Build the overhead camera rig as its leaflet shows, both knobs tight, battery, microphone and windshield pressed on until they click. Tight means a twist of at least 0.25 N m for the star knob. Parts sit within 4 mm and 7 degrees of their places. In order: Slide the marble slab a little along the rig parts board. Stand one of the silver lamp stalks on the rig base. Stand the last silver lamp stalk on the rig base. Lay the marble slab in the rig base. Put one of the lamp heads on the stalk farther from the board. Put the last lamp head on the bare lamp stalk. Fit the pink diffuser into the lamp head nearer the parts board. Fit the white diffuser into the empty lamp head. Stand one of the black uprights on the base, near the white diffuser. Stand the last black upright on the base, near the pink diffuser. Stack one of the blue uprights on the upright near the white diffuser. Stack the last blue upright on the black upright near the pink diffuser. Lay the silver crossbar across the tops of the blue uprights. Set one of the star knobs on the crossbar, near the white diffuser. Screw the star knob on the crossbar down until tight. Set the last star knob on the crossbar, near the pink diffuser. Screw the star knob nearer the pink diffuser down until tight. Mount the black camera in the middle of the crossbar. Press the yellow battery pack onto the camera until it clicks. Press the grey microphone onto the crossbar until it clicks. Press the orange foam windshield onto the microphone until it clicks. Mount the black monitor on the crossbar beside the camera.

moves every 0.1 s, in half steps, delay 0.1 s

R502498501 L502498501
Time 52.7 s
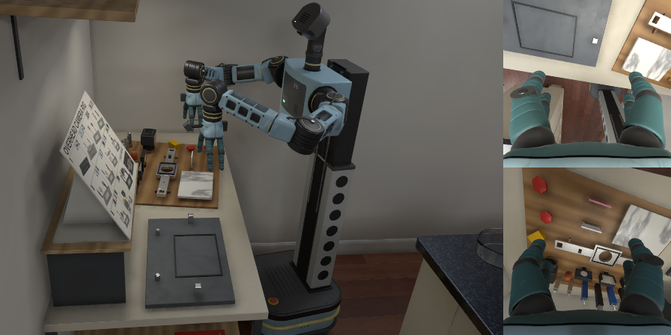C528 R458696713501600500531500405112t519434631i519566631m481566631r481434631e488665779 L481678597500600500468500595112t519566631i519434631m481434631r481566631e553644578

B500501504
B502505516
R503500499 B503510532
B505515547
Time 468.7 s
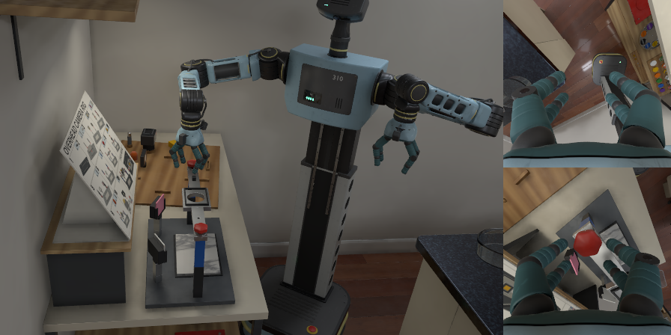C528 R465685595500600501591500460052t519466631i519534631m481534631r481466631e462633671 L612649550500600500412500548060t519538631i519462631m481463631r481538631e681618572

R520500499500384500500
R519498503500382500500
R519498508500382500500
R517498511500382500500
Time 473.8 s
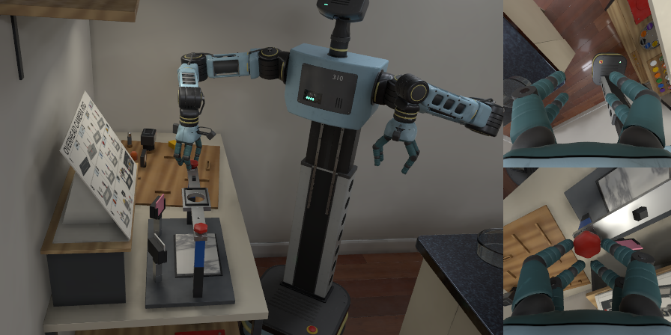C528 R463685601500600500465500406037t518474631i519527631m481512631r481490631e461628678 L612649550500600500412500548060t519538631i519462631m481463631r481538631e681618572

Rm500495500r500505500
Rm500495500
Rm500495500
Rt501505499i500493499m500494497r500507497
Rt501513496i500481495m500484491r500518490
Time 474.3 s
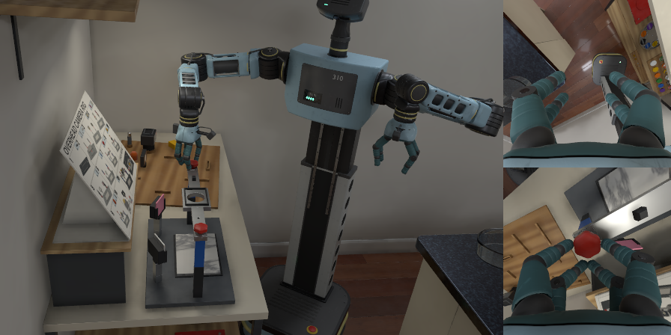C528 R463685601500600500465500406037t518474631i519527631m481507632r481494632e461628678 L612649550500600500412500548060t519538631i519462631m481463631r481538631e681618572

Rt500519493i500472489m500475483r500527482
Rt500519493i500472488m500475483r500527482
Ri500471488m500474483r500527482
R502498504500506500500t500518494m500475484
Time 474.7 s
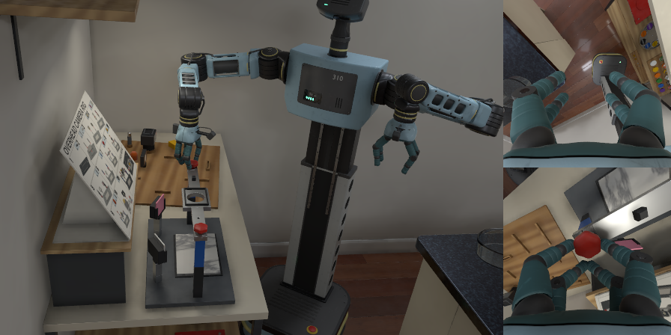C528 R463686601500600500465500406031t519477630i519524631m481506630r481496631e461628678 L611649550500600500412500548060t519538631i519462631m481463631r481538631e681618572

R504498505500518500500
R505498508500532500500
R505498508500542500500
R505496508500548500500
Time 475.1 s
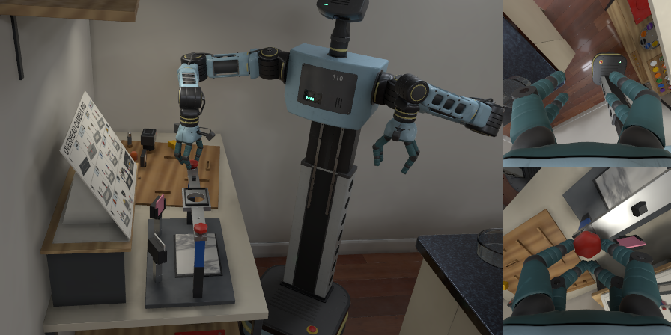C528 R463686601500600500455500411031t518477630i519524631m481506630r481496631e461628678 L611649550500600500412500548060t519538631i519462631m481463631r481538631e681618572

R506498509498550499500
R507498507498550499500
R507498507498550499500
R506496506500550500500
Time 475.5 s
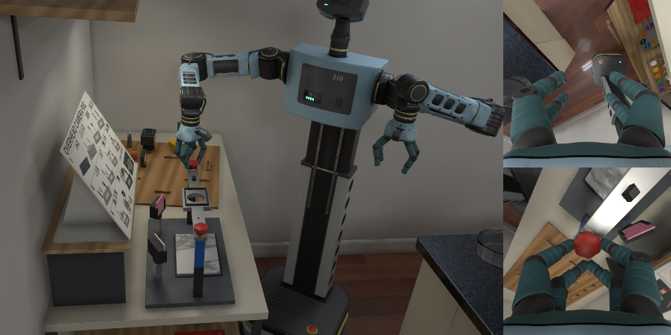C528 R464686602500600499434499425031t518477630i519524631m481506630r481496631e461628679 L612649550500600500412500548060t519538631i519462631m481463631r481538631e681618572

R506496506500550500500e500494500
R508498505500550500500
R508498505500550500500
R508498505500550500500
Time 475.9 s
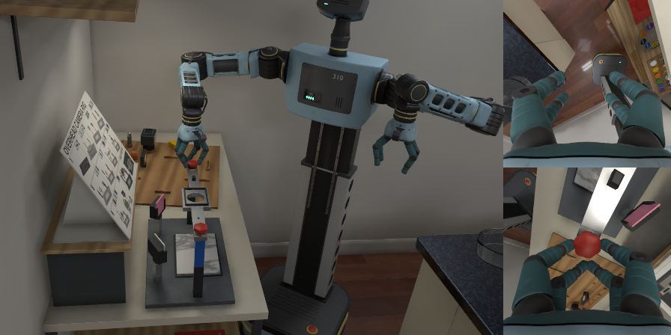C528 R464686603500600499415499448031t518477630i519524631m481506630r481496631e461628680 L611649550500600500412500548060t519538631i519462631m481463631r481538631e681618573

R508498505500550500500
R509498504498550499500
R509498504498550499500
R509498504498550499500
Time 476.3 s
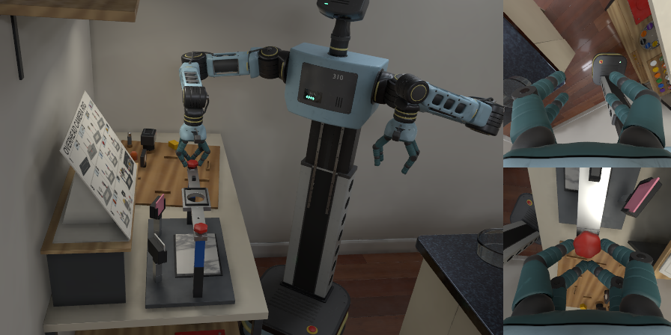C528 R466686604500600499402499478031t518477630i519524631m481506630r481496631e461628680 L612649550500600500412500548060t519538631i519462631m481463631r481538631e681617573

R511498502500550500500
R511498502500550500500
R509498501500550500500
R509498501500550500500
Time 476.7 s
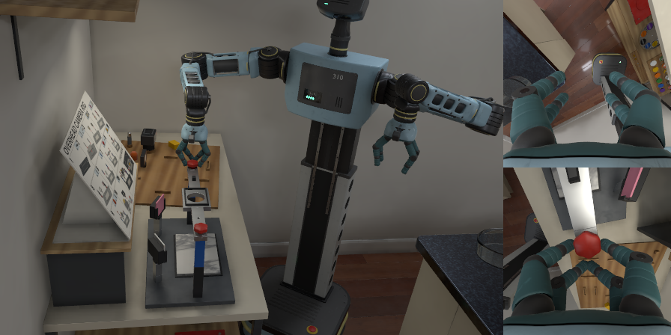C528 R467686604499600499400499508031t518477630i519524631m481506630r481496631e461628680 L611649550500600500412500548060t519538631i519462631m481463631r481538631e681617573

R509498501500550500500
R507498500500550500500
R508498498500550500500
R508498498500550500500
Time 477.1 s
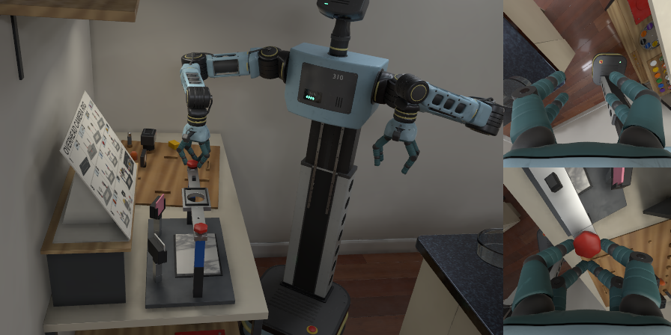C528 R469686603499600500407499536031t518477630i519524631m481506630r481496631e461629680 L612649550500600500412500548060t519538631i519462631m481463631r481538631e681617573

R508498498498550499500
R508498498498550499500
R508498498498550499500
R507498497500550500500
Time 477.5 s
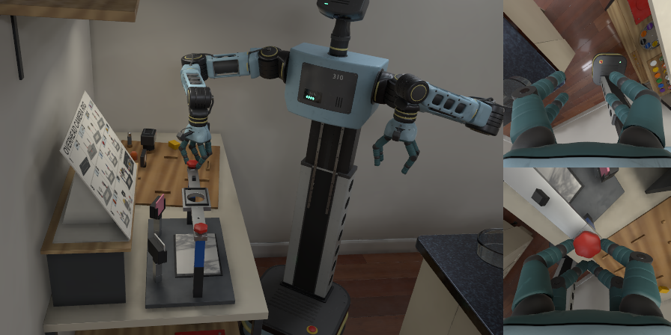C528 R470686603500600500421500562031t518477630i519524631m481506630r481496631e461629679 L612649550500600500412500548060t519538631i519462631m481463631r481538631e681617573

R508498495500550500500e498496492
R506498494500550500500
R505498496500550500500
R505498496500550500500
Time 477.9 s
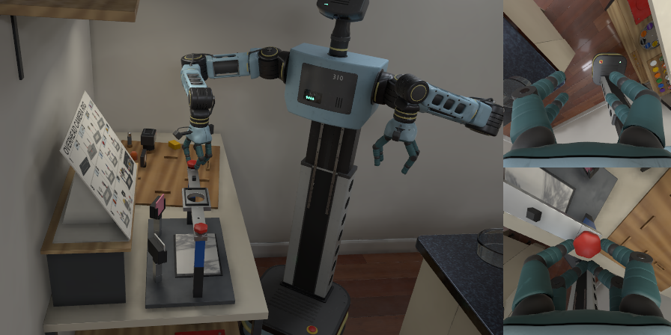C528 R471686602500600500443500582031t518477630i519524631m481506630r481496631e461629678 L612649550500600500412500548060t519538631i519462631m481463631r481538631e681618573

R505498496500550500500
R503498495500550500500
R503498495500550500500
R503498495500550500500
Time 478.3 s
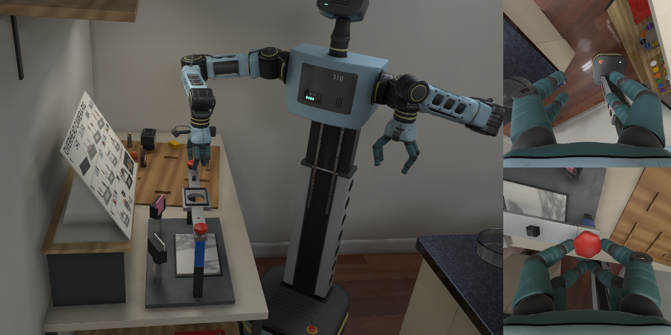C528 R471686601500600500466500594031t518477630i519524631m481506630r481496631e461629677 L611649550500600500412500548060t519538631i519462631m481463631r481538631e681618572

R503498495499550502500
R501498496499550502500
R501498496499548502500
R499496494500550500500
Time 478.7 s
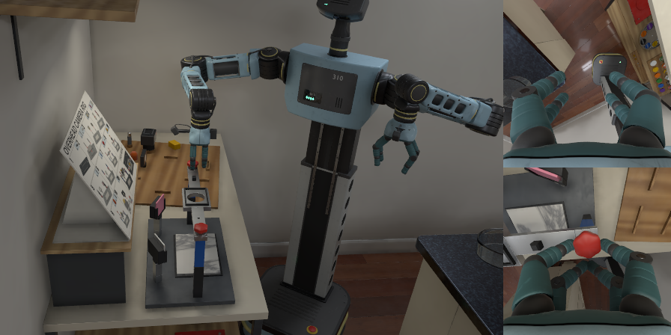C528 R472686599499600500498500600031t518477630i519524631m481506630r481496631e461630675 L611649550500600500412500548060t519538631i519462631m481463631r481538631e681618573

R499496494498550499500i501471487
R499496494498550499500i501471487
R499498494500550500500i501471487
R499498494500550500500i501471487
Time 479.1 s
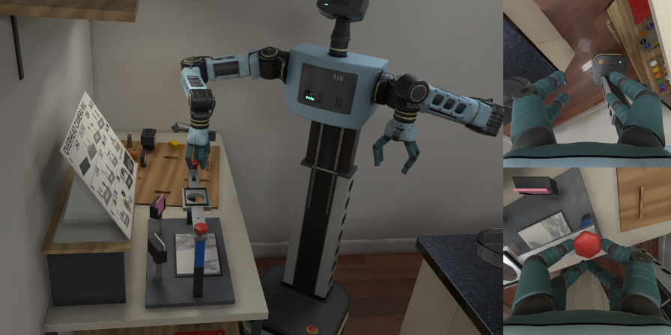C528 R472686598500600500527500596031t518477630i519524631m481506630r481496631e461631674 L612649550500600500412500548060t519538631i519462631m481463631r481538631e681618573

R498498496500550500500i501471487
R498496496499550502500i501471487
R498496496499550502500i501471487
R498496496500550500500i501471487
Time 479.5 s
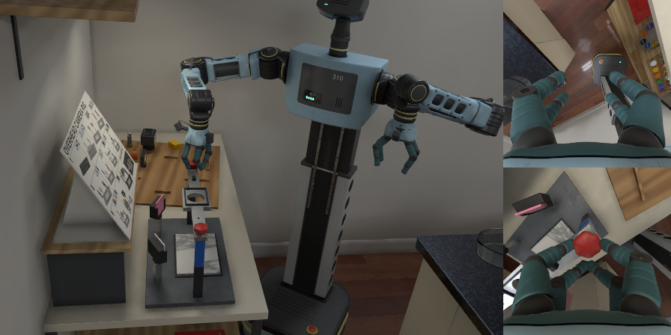C528 R471686597500600500554500584031t518477630i519524630m481506630r481496631e461631673 L612649550500600500412500548060t519538631i519462631m481463631r481538631e681618573

R495498497500550500500i501471487
R495496497500550500500i501471487
R495496497500550500500i501471487
R495496497500550500500i501471487
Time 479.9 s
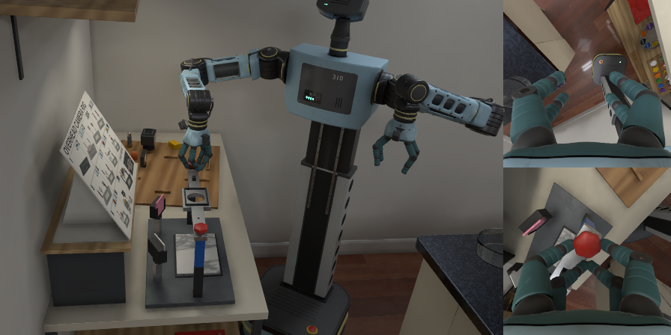C528 R470686596500600500576500565031t518477630i519524630m481506630r481496631e461632672 L611649550500600500412500548060t519538631i519462631m481463631r481538631e681618573

R494496498500550500500i501471487
R494496498499550502500i501471487
R496496499499550502500i501471487e499494494
R496496499500550500500i501471487
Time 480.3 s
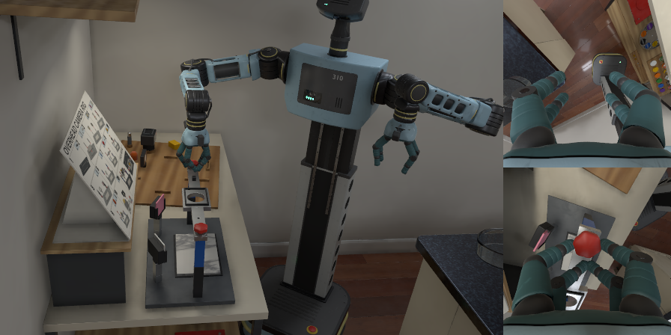C528 R469686595500600500592500540031t518477630i519524630m481506630r481496631e462632672 L611649550500600500412500548060t519538631i519462631m481463631r481538631e681618573

R493496500500550500500i501471487
R493496500500550500500i502471487
R494496501500550500500i502471487
R493496503500550500500i502471487
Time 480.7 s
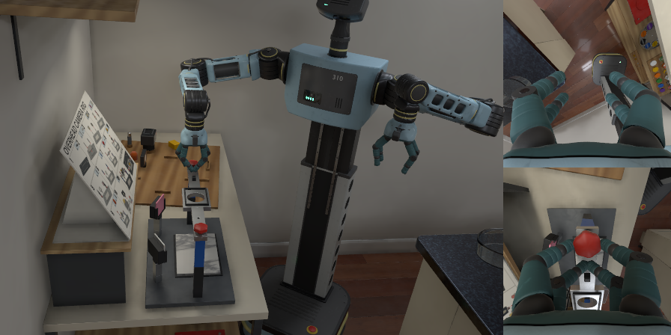C528 R468686594500600500599500511031t518477630i519524630m481506630r481496631e461632671 L611649550500600500412500548060t519538631i519462631m481463631r481538631e681618572

R493496503500550500500i502471487
R493498503502550501500i502471487
R495498504502550501500i502471487
R494496506500550500500i502471487
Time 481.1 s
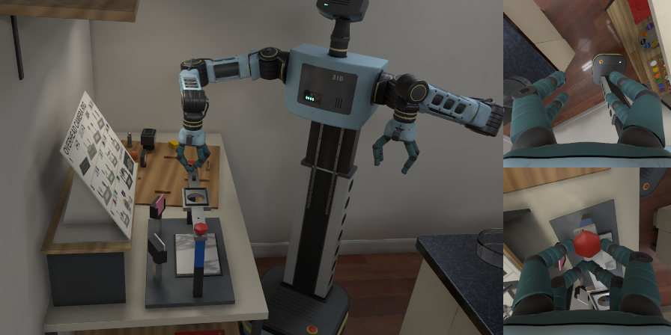C528 R466686594500600500598500482031t518477630i519524630m481506630r481496631e462632672 L611649550500600500412500548060t519538631i519462631m481463631r481538631e681618572

R494496506500550500500i502471487
R494496506500550500500i502471487
R494496506500550500500i502471487
R496496507500550500500i502471487
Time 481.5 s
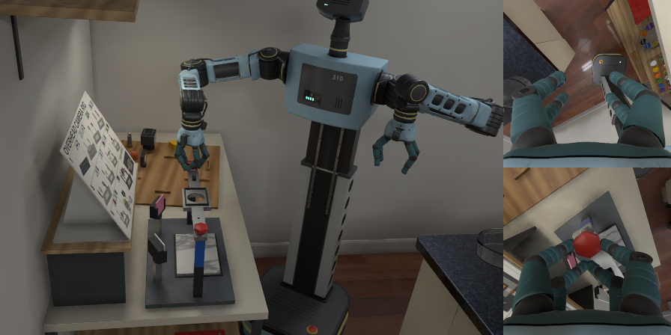C528 R465686595500600500589500454031t518477630i519524630m481506630r481496631e462632672 L611649550500600500412500548060t519538631i519462631m481463631r481538631e681618572

R496496507500550500500i502471487
R496496507500546500500i502471487
R497498508500542500500i502471487
R498498506500532500500i502471487
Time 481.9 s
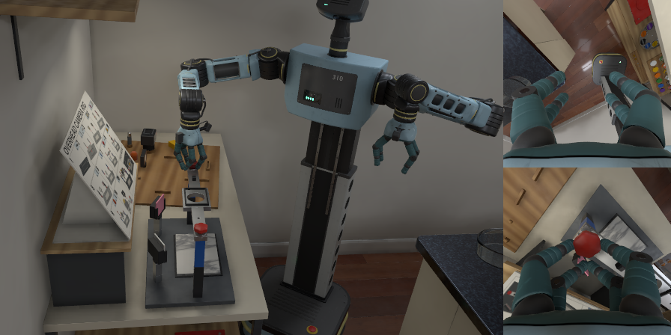C528 R464686596500600500572500431031t518477630i519524630m481506630r481496631e462633673 L611649550500600500412500548060t519538631i519462631m481463631r481538631e681618572

R499496504500520500500i502471487
R501496503i502471487
Ri502471487
Ri502471487
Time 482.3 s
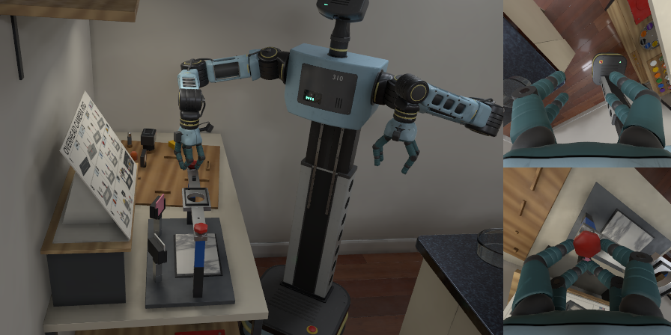C528 R464686596500600499564500423031t518477630i519524630m481506630r481496631e461633673 L611649550500600500412500548060t519538631i519462631m481463631r481538631e681618572

Ri502471487
Ri502471487
Ri502471487
Ri502471487
R503494502t500517495i502471487
Ri502471487
Ri502471487
Rt500518494i502471487
Ri502471487
Ri502471487
Rt500514496i502478492m500480489r500521488
Rt500505499i501492498m500493497r500507497
Rt500499500i500501500m500501500r500499500
Rt500497500i500503500m500503500r500497500
Rt500495500i500505500m500505500r500495500
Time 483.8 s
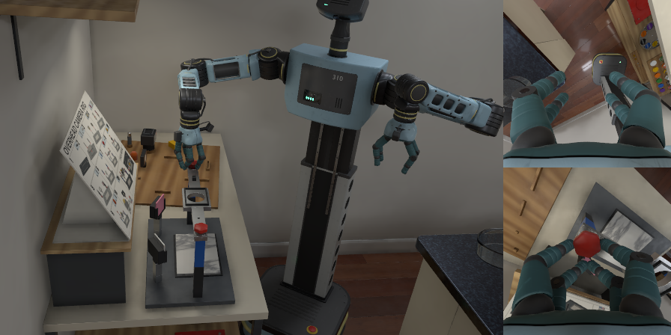C528 R464685596500600499564500423034t518475631i519525631m481507631r481494631e461633673 L611649550500600500412500548060t519538631i519462631m481463631r481538631e681618572

Rt500484500i500516500m500525500r500474500
Rt500487500i500512500r500474500
Rt500494500i500506500m500520500
Rt500503500i500498500m500510500r500489499
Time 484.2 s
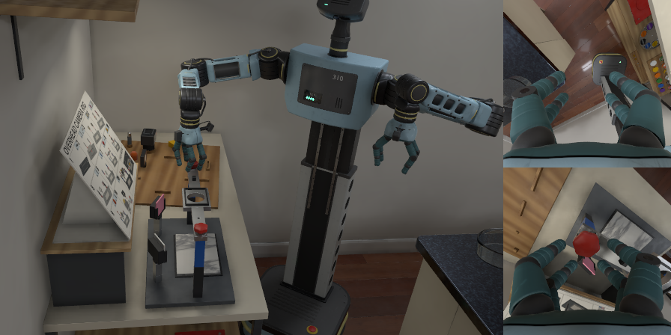C528 R464685596500600500564500423059t518462631i519537631m481527631r481473632e461633673 L612649550500600500412500548060t519538631i519462631m481463631r481538631e681618572

hold
hold
hold
Rm500501500
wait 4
R499502502
hold
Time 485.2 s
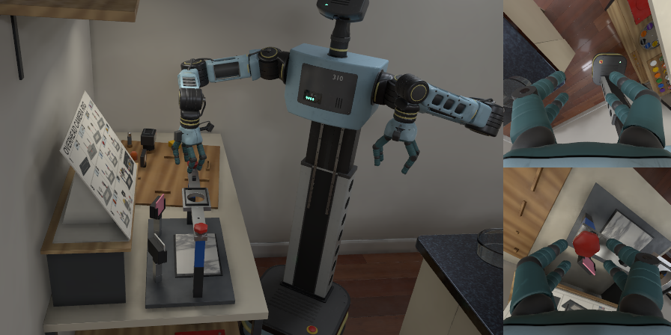C528 R464685596500600500564500423052t518466631i519534631m481534631r481466631e461633673 L612649550500600500412500548060t519538631i519462631m481463631r481538631e681618572

hold
hold
hold
R504498501500486500500
R506498499500470500500
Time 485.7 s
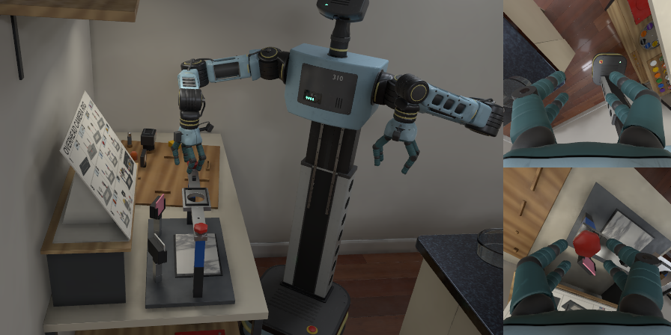C528 R464685596500600500564500423052t518466631i519534631m481534631r481466631e462633673 L612649550500600500412500548060t519538631i519462631m481463631r481538631e681618572

R508498495500448500500
R510498495500428500500
R513500494500408500500
R517500497500394500500
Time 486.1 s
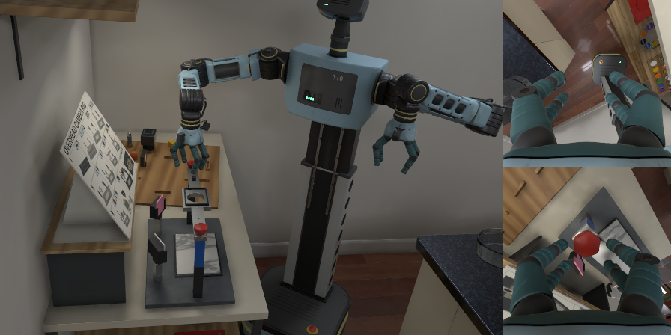C528 R465685595500600500585500447052t518466631i519534631m481534631r481466631e462633672 L612649550500600500412500548060t519538631i519462631m481463631r481538631e681618572

R517500499500388500500
R519498500500384500500
R519498503500384500500e499490497
R520498506500382500500
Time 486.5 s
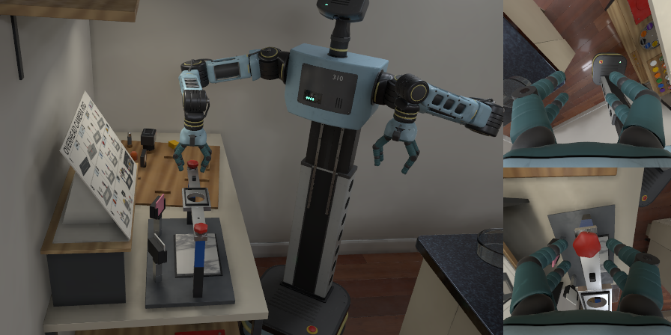C528 R468685595501600500600499510052t518466631i519534631m481534631r481466631e462633671 L612649550500600500412500548060t519538631i519462631m481463631r481538631e681618572

R518498509500382500500
R516500513500382500500
R513498513500384500500
R511498517500384500500
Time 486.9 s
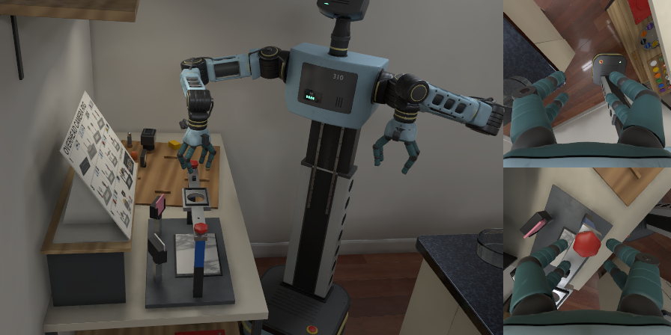C528 R471685596500600501570500571052t518466631i519534631m481534631r481466631e461631672 L612649550500600500412500548060t519538631i519462631m481463631r481538631e681617573

R510498518500384500500
R509500520498382499500
R503500521500382500500
R500500522500382500500
